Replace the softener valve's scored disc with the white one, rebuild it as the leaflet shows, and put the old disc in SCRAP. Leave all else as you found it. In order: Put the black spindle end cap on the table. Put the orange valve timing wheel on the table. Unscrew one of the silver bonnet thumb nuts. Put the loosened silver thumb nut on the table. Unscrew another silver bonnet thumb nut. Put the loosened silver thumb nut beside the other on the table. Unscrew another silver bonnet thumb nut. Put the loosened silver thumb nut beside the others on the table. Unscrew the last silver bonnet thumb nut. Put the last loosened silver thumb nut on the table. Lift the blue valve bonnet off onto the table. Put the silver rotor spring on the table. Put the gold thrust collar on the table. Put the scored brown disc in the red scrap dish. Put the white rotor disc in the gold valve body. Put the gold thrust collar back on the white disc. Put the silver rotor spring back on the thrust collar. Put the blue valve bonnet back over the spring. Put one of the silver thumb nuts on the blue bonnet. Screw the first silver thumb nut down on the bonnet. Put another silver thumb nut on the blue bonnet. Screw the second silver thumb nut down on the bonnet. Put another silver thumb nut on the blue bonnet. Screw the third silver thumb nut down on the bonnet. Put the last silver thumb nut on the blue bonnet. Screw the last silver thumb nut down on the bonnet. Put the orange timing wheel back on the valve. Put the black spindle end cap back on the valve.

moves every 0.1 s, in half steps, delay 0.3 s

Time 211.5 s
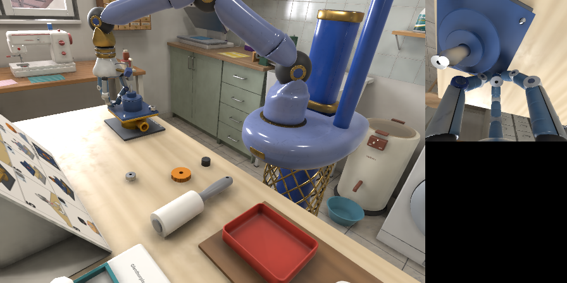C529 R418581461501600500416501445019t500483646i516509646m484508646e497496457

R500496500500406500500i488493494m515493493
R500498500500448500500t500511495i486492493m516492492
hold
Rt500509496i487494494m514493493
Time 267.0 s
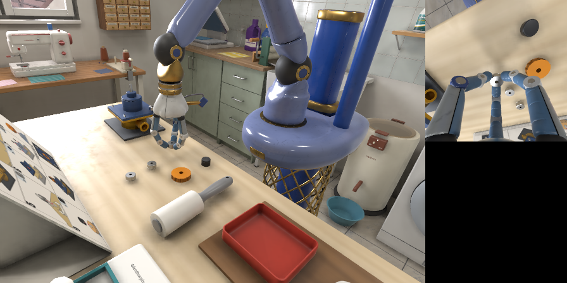C529 R476592410500600501482501402019t500483646i516509646m485509646e524472441

R499510502
R500504500
hold
hold
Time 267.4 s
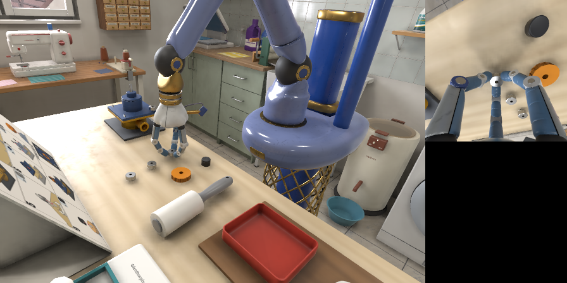C529 R476597410500600501482501402019t500483646i516509646m485509646e521474440

hold
R499500502
R499502502
hold
R500502500
R500504500
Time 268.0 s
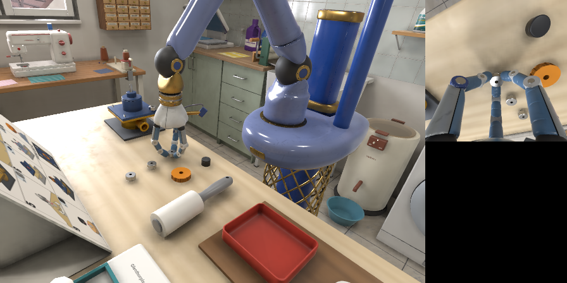C529 R476597410500600501482501402019t500483646i516509646m485509646e521474440

R500504500
R500502500
R500502500
R500502500
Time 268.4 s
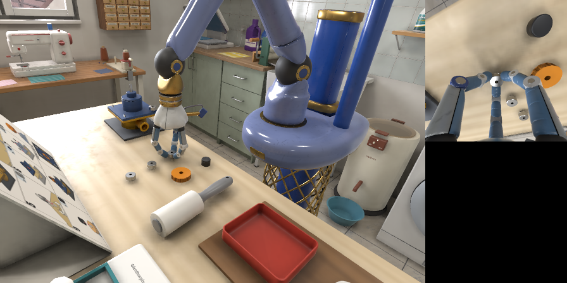C529 R476598410500600501482501402019t500483646i516509646m485509646e521474440

R500504500
hold
R500504500
R500500500m513489492
